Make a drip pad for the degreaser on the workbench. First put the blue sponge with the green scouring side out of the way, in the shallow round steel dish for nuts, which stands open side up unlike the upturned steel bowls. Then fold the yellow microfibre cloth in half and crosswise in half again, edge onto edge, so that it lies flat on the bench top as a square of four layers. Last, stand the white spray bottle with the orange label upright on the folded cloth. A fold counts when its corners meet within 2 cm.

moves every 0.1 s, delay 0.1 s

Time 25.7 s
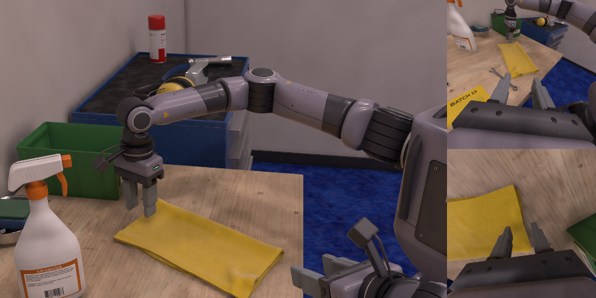C525 R455646483500600500417500555041e519589517 L531613398457536582588500547045e611606309

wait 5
R501501499
R501503499500501500500
R501504499
R501505499
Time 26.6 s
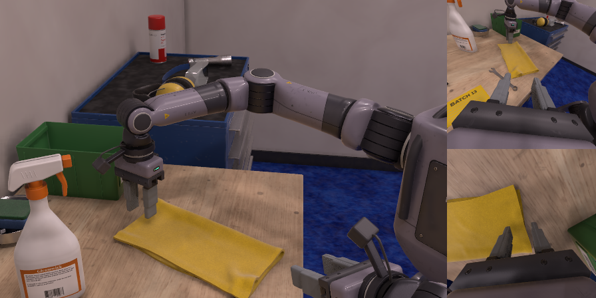C525 R456647483500600500417500556041e519589517 L531613398456536582588500547045e611606309

R501506499500501500500
R500506500
R500505500
R500505500
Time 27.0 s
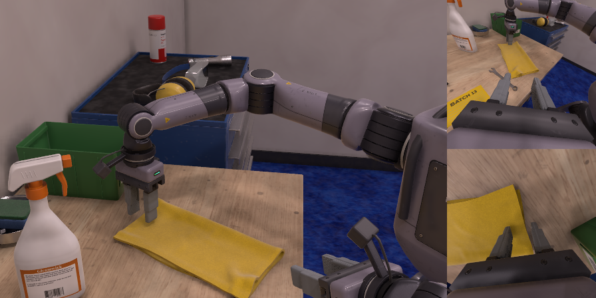C525 R456649483500600500418500557041e519589517 L531613398456536582588500547045e611606309

R500505500
R500506500
R500506500
R500506500
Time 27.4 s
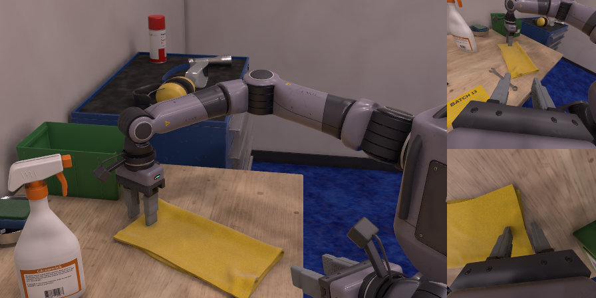C525 R456651483500600500418500557041e519590517 L531613398456536582588500547045e611606309

R500506500
R500500500
hold
hold
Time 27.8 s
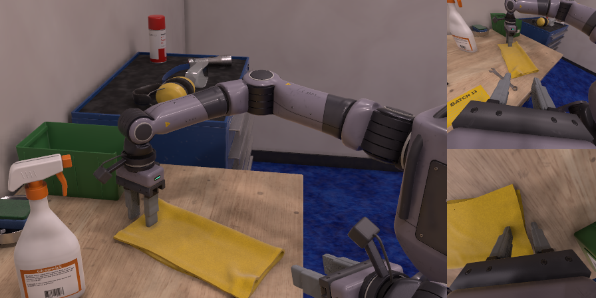C525 R456651483500600500418500557041e519590517 L531613398456536582588500547045e611606309

hold
hold
hold
R500501500500500500460
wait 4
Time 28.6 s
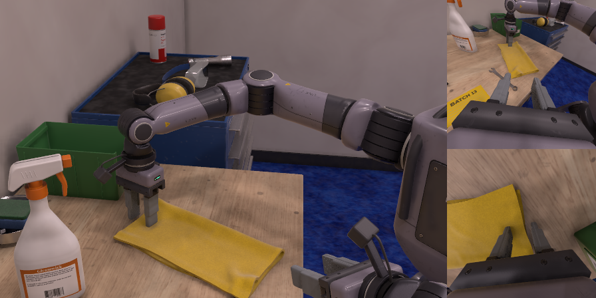C525 R456651483500600500418500557016e519590517 L531613398456536582588500547045e611606309

hold
hold
hold
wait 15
R500494502501500499500
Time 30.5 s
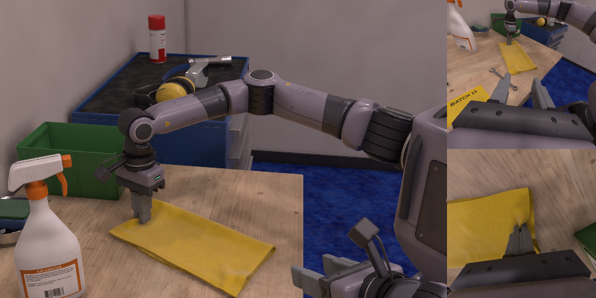C525 R456651482500600500417500556004e519590517 L531613398456536582588500547045e611606309

R500488502501501499538
R500490500
R500495500
hold
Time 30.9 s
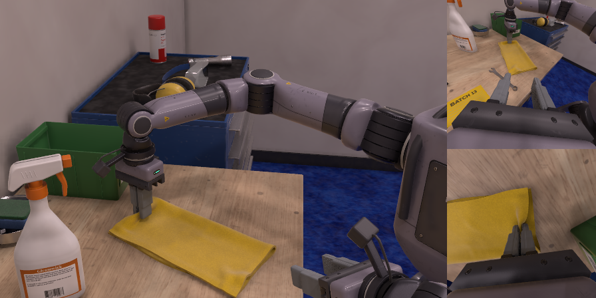C525 R456648483501600500418500557038e519589517 L531613398456536582588500547045e611606309

hold
hold
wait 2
R506498496500499500500
R511496492
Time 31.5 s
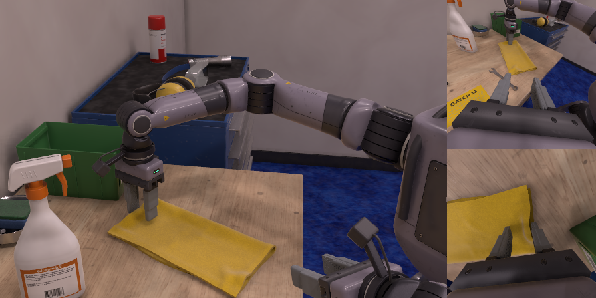C525 R457647482501600500417500556042e520589517 L531613398456536582588500547045e611606309

R512497492
R508501494
R502505498
R497507502
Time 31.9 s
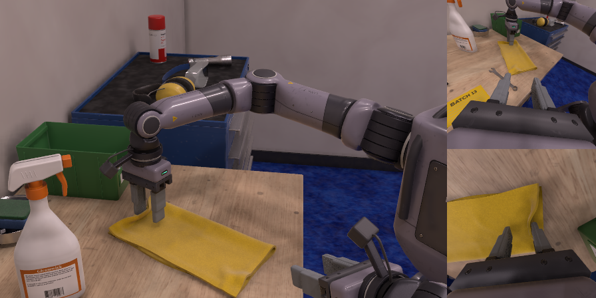C525 R460647480500600500417500557042e521590518 L531613398456536582588500547045e611606309

R495508504
R495507504
R497505502
hold
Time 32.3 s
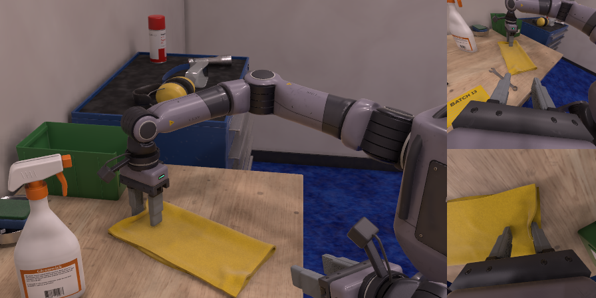C525 R458650481501600500417500556042e520590518 L531613398456536582588500547045e611606309

hold
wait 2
R500502500499500501500
R499504500
R499505500
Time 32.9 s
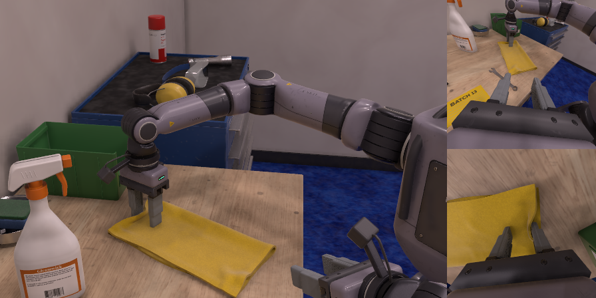C525 R458651481500600499417500556042e520590518 L531613398456536582588500547045e611606309

R500505500
R500506500
R500507501
R500500500
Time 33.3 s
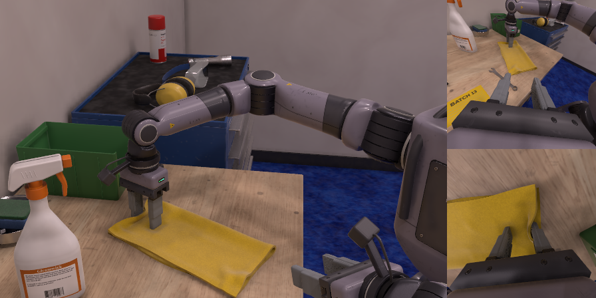C525 R458652481499600499417500556042e520590518 L531613398456536582588500547045e611606309

hold
hold
hold
hold
hold
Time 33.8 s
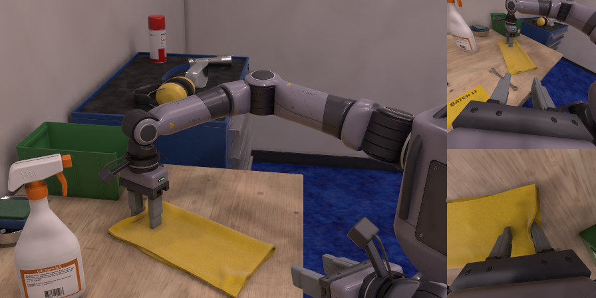C525 R458651481500600499417500556042e520590518 L531613398456536582588500547045e611606309

R500494501
R499487501
R498483501501501500500
R499483501
